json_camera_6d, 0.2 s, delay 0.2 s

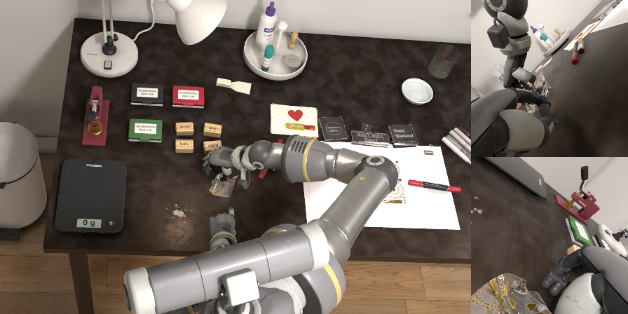R -56 48 1890, -20 51 84, -88 -47 9, 31, tips 13 16 104, 17 60 105, 4 60 106, -11 60 102, -23 61 92. L -28 190 1803, -13 23 96, -6 97 -24, 0, tips 27 -65 80, 24 -92 102, 5 -33 54, -8 -32 50, -18 -32 46. Camera 2360, 12 -56 -82
{"right": {"position": [-0.056, 0.048, 1.890], "rotation": [-0.441, 0.714, -0.543, -0.876, -0.475, 0.086], "gripper": 0.031, "thumb": [0.013, 0.016, 0.104], "index": [0.017, 0.060, 0.105], "middle": [0.004, 0.060, 0.106], "ring": [-0.011, 0.060, 0.102], "little": [-0.023, 0.061, 0.092]}, "left": {"position": [-0.028, 0.190, 1.803], "rotation": [0.990, 0.087, 0.110, -0.058, 0.968, -0.244], "gripper": 0.000, "thumb": [0.027, -0.065, 0.080], "index": [0.024, -0.092, 0.102], "middle": [0.005, -0.033, 0.054], "ring": [-0.008, -0.032, 0.050], "little": [-0.018, -0.032, 0.046]}}

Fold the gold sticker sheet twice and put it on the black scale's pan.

{"right": {"position": [-0.056, 0.049, 1.892], "rotation": [-0.442, 0.714, -0.543, -0.875, -0.476, 0.086], "gripper": 0.029, "thumb": [0.012, 0.018, 0.105], "index": [0.017, 0.059, 0.105], "middle": [0.004, 0.059, 0.105], "ring": [-0.011, 0.060, 0.102], "little": [-0.023, 0.062, 0.092]}, "left": {"position": [-0.039, 0.184, 1.802], "rotation": [0.990, 0.088, 0.110, -0.058, 0.968, -0.245], "gripper": 0.000, "thumb": [0.027, -0.066, 0.079], "index": [0.024, -0.092, 0.102], "middle": [0.004, -0.033, 0.054], "ring": [-0.008, -0.032, 0.049], "little": [-0.019, -0.031, 0.046]}}
